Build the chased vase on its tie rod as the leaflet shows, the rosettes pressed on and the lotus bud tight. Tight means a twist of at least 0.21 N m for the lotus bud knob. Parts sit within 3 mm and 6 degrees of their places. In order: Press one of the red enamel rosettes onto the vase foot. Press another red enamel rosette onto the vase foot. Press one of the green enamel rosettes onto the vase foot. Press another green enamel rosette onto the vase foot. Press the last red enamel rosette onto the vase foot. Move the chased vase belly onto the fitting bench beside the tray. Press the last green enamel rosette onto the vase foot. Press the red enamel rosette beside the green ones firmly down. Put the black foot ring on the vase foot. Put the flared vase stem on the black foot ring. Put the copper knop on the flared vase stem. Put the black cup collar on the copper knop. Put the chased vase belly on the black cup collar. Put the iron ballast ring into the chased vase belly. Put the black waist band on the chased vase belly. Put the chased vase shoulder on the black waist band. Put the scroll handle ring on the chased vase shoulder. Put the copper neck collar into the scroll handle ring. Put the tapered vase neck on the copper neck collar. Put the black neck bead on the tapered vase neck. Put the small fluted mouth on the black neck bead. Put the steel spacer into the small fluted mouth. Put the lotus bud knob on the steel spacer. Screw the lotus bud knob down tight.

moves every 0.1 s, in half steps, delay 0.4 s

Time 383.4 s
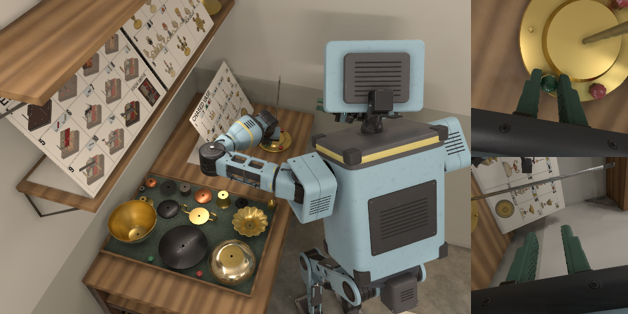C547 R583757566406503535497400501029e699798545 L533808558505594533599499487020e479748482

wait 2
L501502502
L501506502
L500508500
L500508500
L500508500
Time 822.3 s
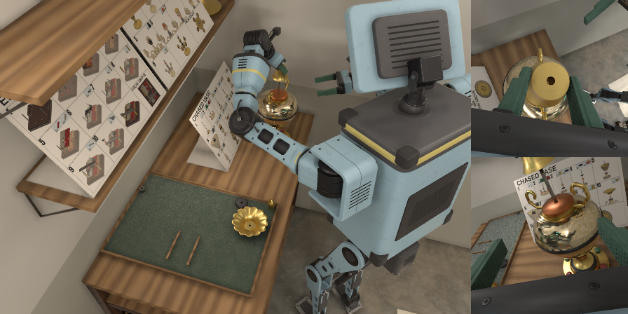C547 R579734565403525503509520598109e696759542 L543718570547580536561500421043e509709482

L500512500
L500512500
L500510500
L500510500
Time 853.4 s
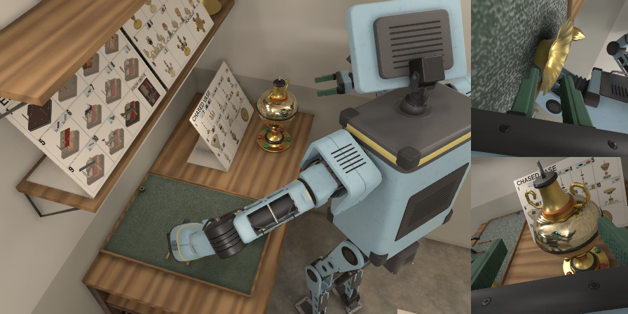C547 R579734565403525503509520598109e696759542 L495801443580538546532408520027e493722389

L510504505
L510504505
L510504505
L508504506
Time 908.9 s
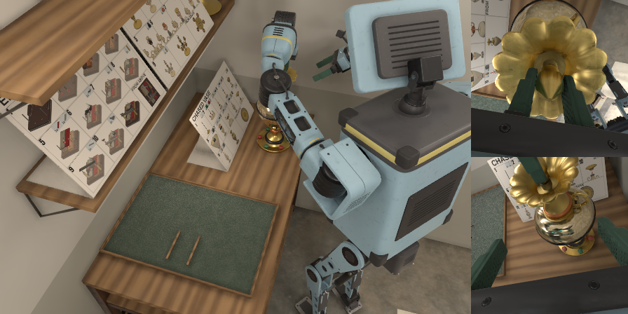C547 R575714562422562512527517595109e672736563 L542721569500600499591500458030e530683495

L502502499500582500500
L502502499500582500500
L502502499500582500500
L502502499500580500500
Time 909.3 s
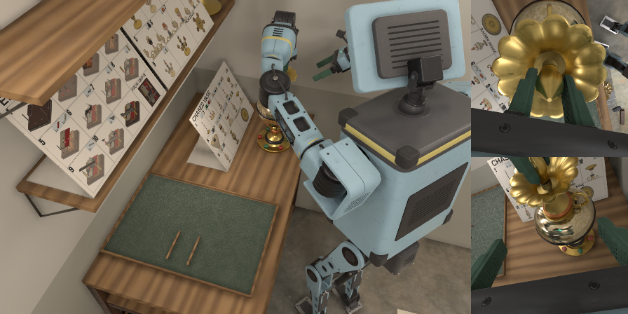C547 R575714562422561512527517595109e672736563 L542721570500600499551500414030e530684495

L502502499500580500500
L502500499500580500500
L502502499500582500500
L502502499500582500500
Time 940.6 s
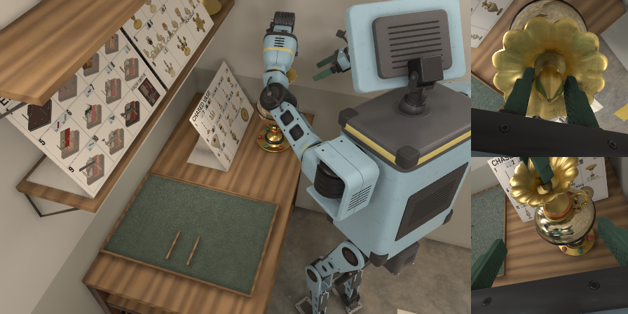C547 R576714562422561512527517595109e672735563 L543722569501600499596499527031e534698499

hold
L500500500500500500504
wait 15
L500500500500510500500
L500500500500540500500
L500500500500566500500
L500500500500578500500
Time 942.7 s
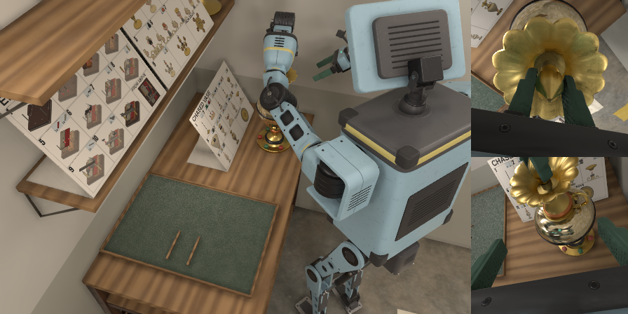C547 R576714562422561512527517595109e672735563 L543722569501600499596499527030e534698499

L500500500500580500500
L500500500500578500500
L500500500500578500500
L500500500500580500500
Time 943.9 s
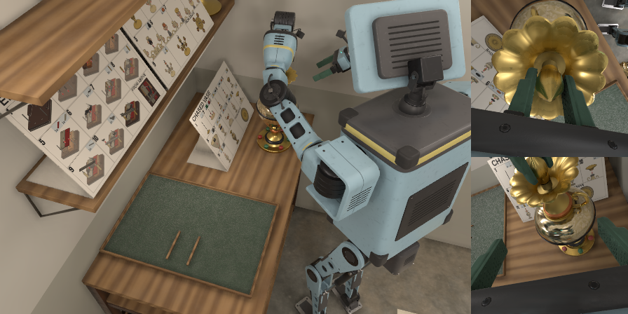C547 R576714562422561512527517595109e672736563 L542722570500600499530499405030e534695499

L500500500500580500500
L500500500500580500500
L500500500500578500500
L500500500502580499500
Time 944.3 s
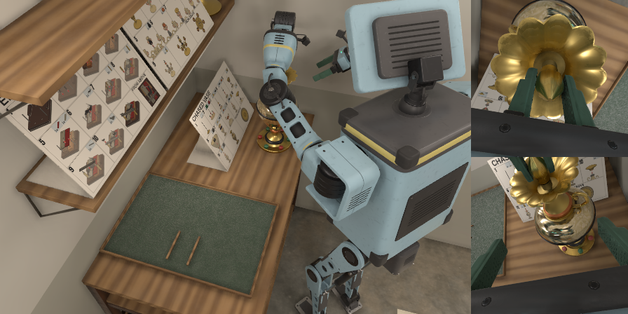C547 R576714562422561512527517595109e672736563 L542722570499600499464499407030e533694499

L500500500502580499500
L500500500500570500500
L500500500500540500500
hold
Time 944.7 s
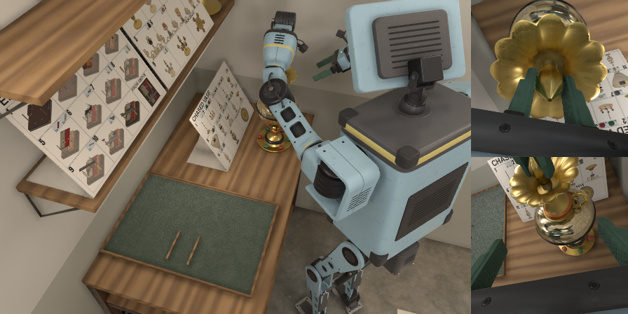C547 R576714562422561512527517595109e672736563 L543722570499600500417499444030e533693498

hold
L500500500500500500517
hold
hold
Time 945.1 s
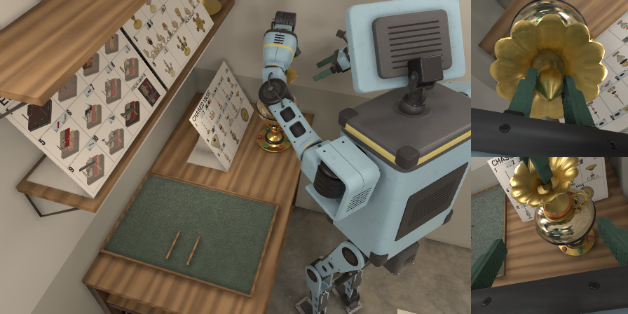C547 R576714562422561512527517595109e672736563 L543722570499600501404499473030e532693498

hold
hold
hold
hold
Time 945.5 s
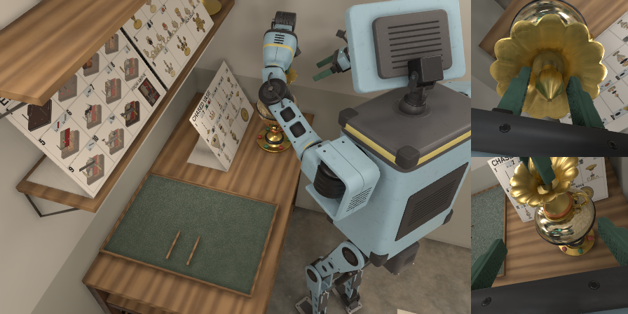C547 R576714562422561512527517595109e672735563 L543722570499600501404499473047e532693498

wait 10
L500500500500492500500
L500500500500470500500
L500500500500448500500
L500500500500440500500
L500500500500438500500
L500500500500438500500
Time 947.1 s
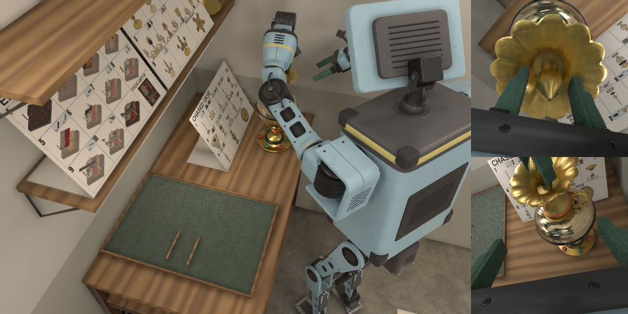C547 R575714562422561512527517595109e672735563 L543722570499600501407499464047e533693498

L500500500500438500500
L500500500500440500500
L500500500500440500500
L500500500500438500500
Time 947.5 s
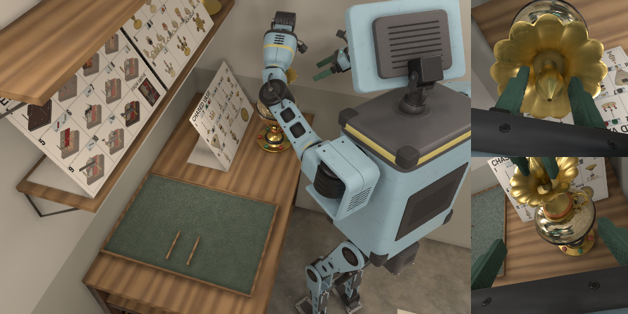C547 R576714562422561512527517595109e672736563 L542722570499600500433499426047e533694499

L502500499500438500500
L503500500500440500500
L501500502500440500500
L500500500500440500500
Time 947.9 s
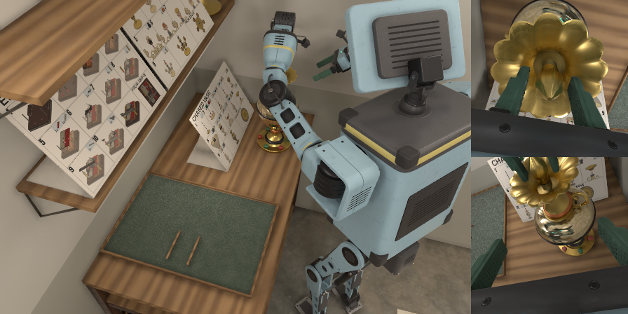C547 R576714562422561512527517595109e672735563 L542722570499600500473499404047e534695499

L500500500500438500500
L500500500500438500500
L499500498500438500500
L499500498500438500500
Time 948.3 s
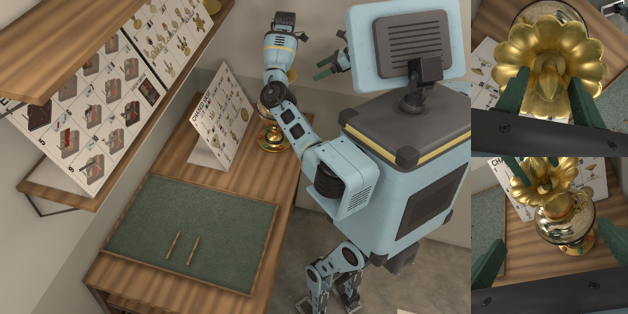C547 R576714562422561512527517595109e672735563 L543722570499600499519499402047e534696499

L498502501499440498500
L498502501499440498500
L500500500500440500500
L500498500500440500500
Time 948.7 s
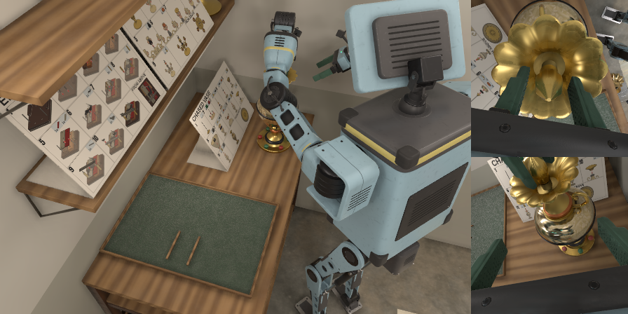C547 R576714562422561512527517595109e672735563 L542722569500600499562500421047e534697499

L500500500500438500500
L503500500500438500500
L501500502500440500500
L500500500500438500500
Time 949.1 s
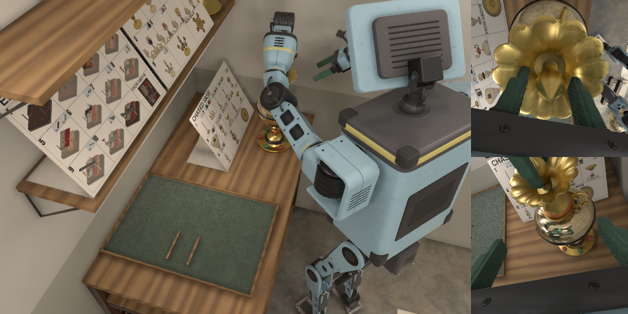C547 R576714562422561512527517595109e672735563 L542722569501600499590499456047e534697499

L500500500500438500500
L499500498500446500500
L500500500500470500500
L500500500500492500500
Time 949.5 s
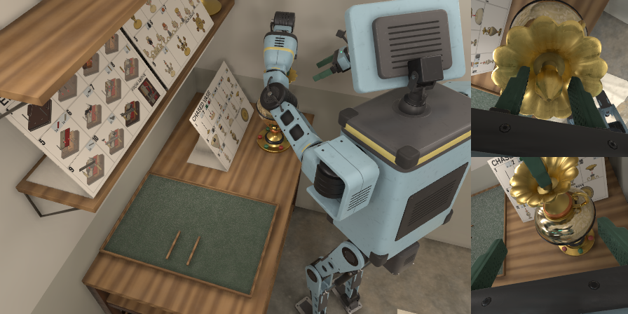C547 R576714562422561512527517595109e672735563 L543722569501600499600499502047e534698499

L500500500
hold
hold
hold
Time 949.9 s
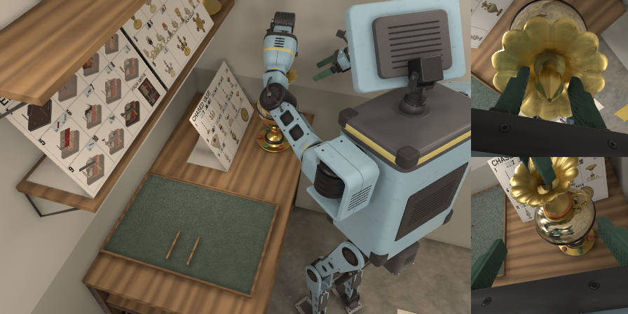C547 R576714562422561512527517595109e672736563 L543722569501600500596499527047e534698499

hold
L500500500500500500495
hold
L500500500500500500495
L500500500500500500495
hold
L500500500500500500495
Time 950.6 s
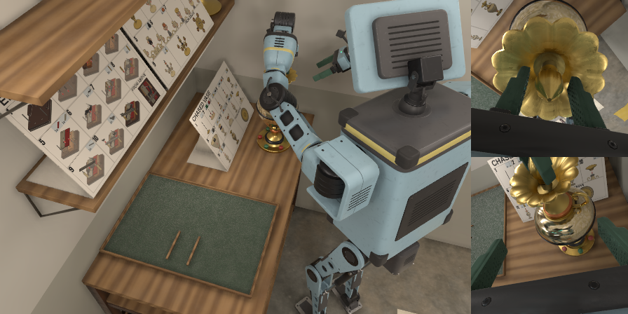C547 R576714562422561512527517595109e672735563 L543722569501600500596499526042e534698499

hold
L500500500500500500495
hold
L500500500
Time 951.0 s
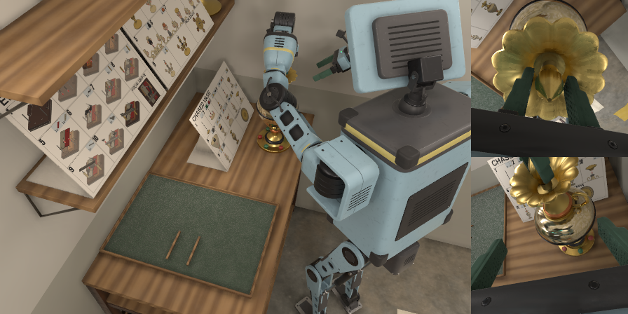C547 R576714562422561512527517595109e672735563 L543722569501600500596499526032e534698499

L500500500500500500495
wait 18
L500500500500510500500
L500500500500540500500
L500500500500566500500
L500500500500570500500
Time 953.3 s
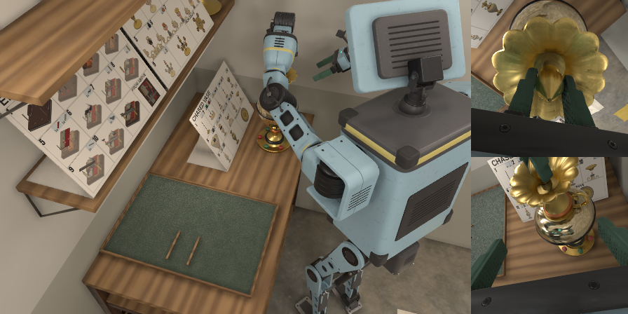C547 R576714562422561512527517595109e672735563 L543722569501600500596499527030e534698499

L500500500500552500500
L500500500500534500500
L500500500500528500500
L500500500500526500500
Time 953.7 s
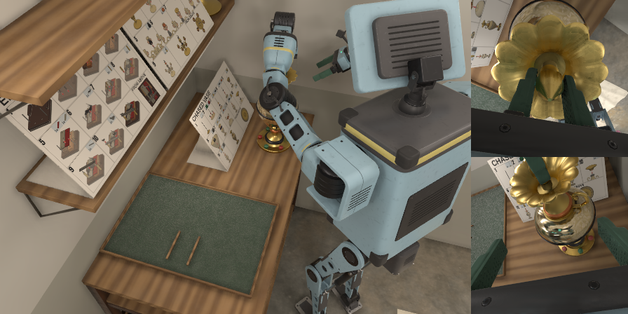C547 R576714562422561512527517595109e672735563 L543722569501600499599499487030e534697499

L500500500500526500500
L500500500500526500500
L500500500500526500500
L500500500500526500500
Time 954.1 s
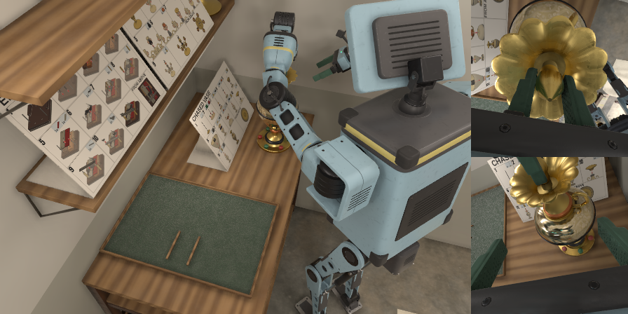C547 R576714562422561512527517595109e672736563 L543722569501600499593499464030e534697499

L500500500500532500500
L500500500500554500500
L500500500500572500500
L500500500500578500500
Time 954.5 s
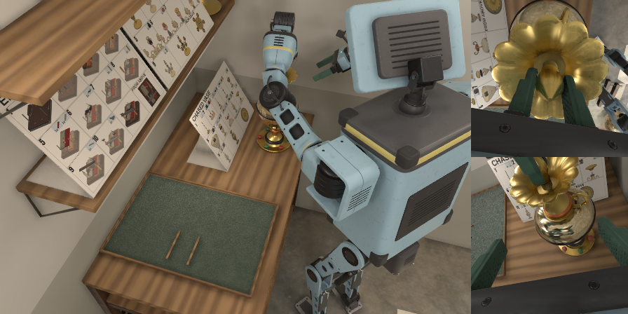C547 R576714562422561512527517595109e672736563 L542722569501600499584499446030e534696499

L500500500500578500500
L500500500500580500500
L500500500500580500500
L500500500500578500500
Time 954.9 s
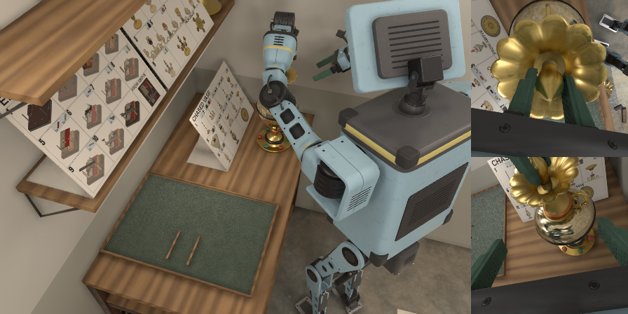C547 R576714562422561512527517595109e672736563 L542722570500600499550499413030e534695499

L500500500500578500500
L500500500500580500500
L500500500500580500500
L500500500500580500500
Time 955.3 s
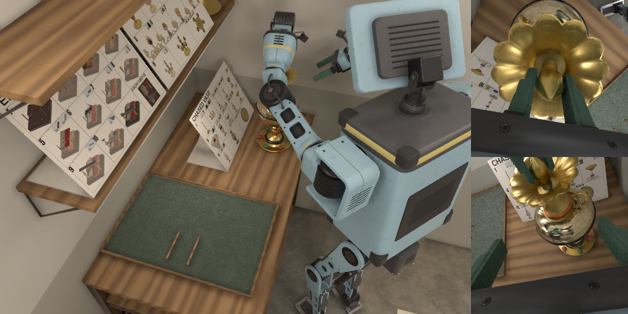C547 R575714562422561512527517595109e672735563 L542722570500600499500499400030e533695499

L500500500501578502500
L500500500501578502500
L500500500500580500500
L500500500500570500500
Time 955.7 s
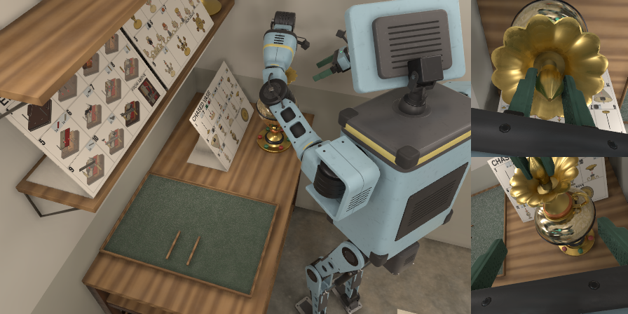C547 R576714562422561512527517595109e672736563 L543722570499600499437499422030e533694499

L500500500500540500500
hold
hold
L500500500500500500516
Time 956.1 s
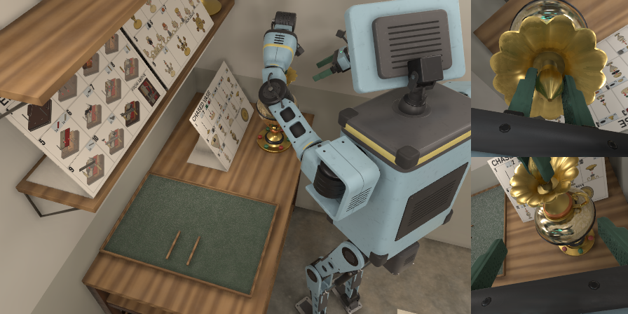C547 R575714562422561512527517595109e672735563 L543722570499600501405499468030e532693498

hold
hold
hold
hold
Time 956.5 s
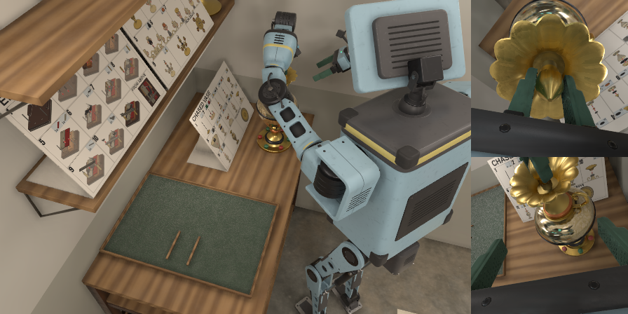C547 R576714562422561512527517595109e672735563 L543722570499600501404499474031e532693498

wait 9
L500500500500492500500
L500500500500470500500
L500500500500448500500
L500500500500438500500
L500500500500438500500
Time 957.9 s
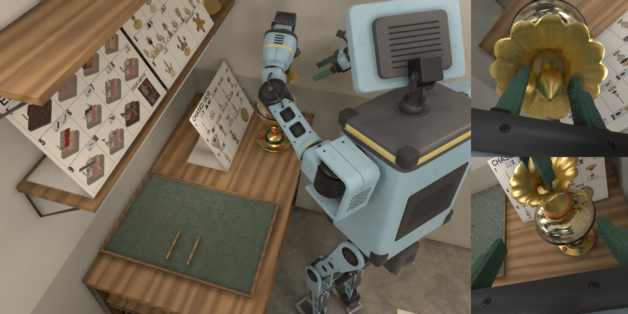C547 R576714562422561512527517595109e672736563 L543722570499600501404499474046e532693498

L500500500500440500500
L500500500500438500500
L500500500500438500500
L500500500500438500500
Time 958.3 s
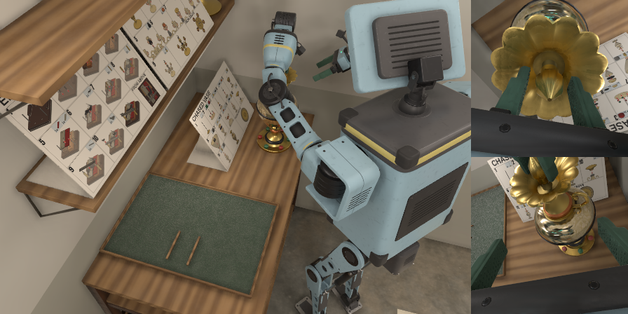C547 R576714562422561512527517595109e672735563 L543722570499600500421499439046e533694498

L500500500500440500500
L502500499500440500500
L502500499500438500500
L500500500500438500500
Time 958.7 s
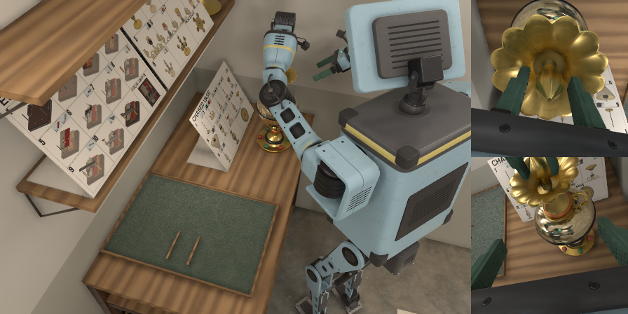C547 R576714562422561512527517595109e672735563 L542722570499600500457499410046e533695499

L501500502500440500500
L501500502500440500500
L500500500500438500500
L499500498500438500500
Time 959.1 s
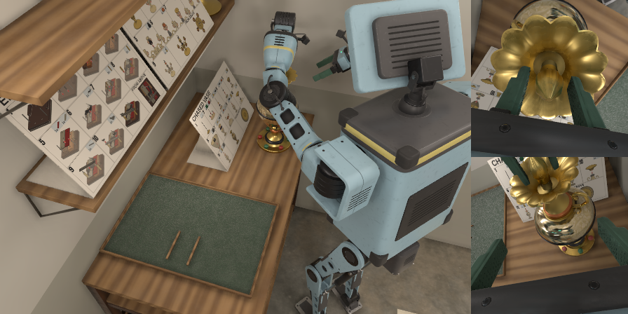C547 R576714562422561512527517595109e672735563 L542722570499600499502499400046e534696499

L500500500499440498500
L500500500499440498500
L500500500500438500500
L499500498500438500500
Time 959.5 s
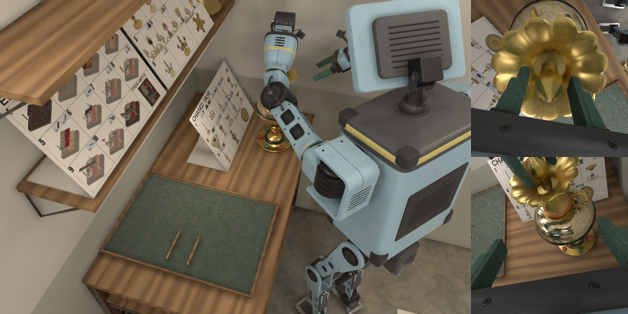C547 R576714562422561512527517595109e672736563 L542722570499600499546499411046e535697499

L499502498500440500500
L500500500500438500500
L501500502500438500500
L501500502500438500500
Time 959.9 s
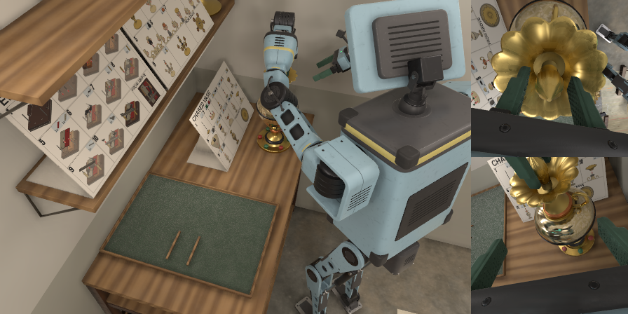C547 R576714562422561512527517595109e672736563 L543722569500600499581499442046e534697499

L500500500500440500500
L499500498500440500500
L497500500500446500500
L498500501500470500500
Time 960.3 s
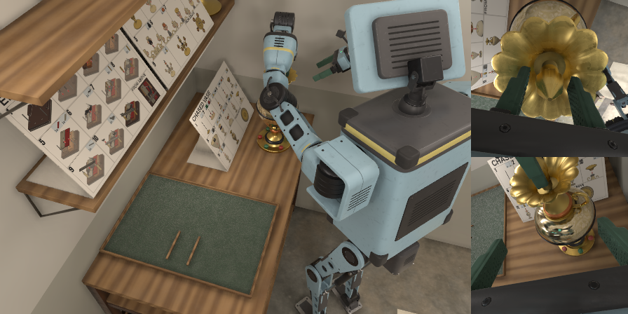C547 R576714562422561512527517595109e672735563 L543722569501600499599499484046e534698499

L501500502
hold
hold
hold
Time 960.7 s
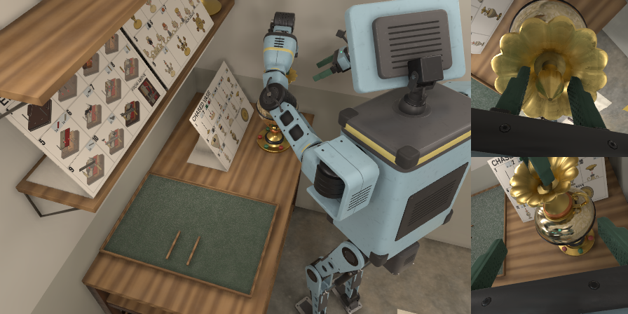C547 R575714562422561512527517595109e672736563 L543722569501600500597499525046e534698499

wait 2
L500500500500500500495
hold
L500500500500500500495
hold
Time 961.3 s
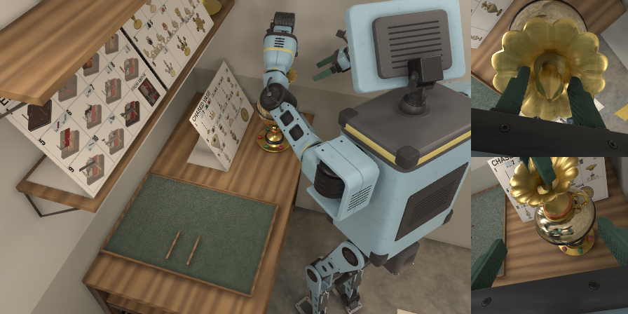C547 R576714562422561512527517595109e672735563 L543722569501600500597499526046e534698499

L500500500500500500495
hold
L500500500499500498495
hold
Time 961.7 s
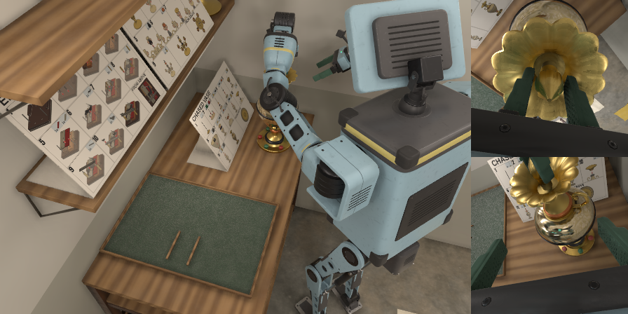C547 R576714562422561512527517595109e672735563 L543722569501600500597499526036e534698499

L500500500500500500495
hold
L500500500500500500504
hold
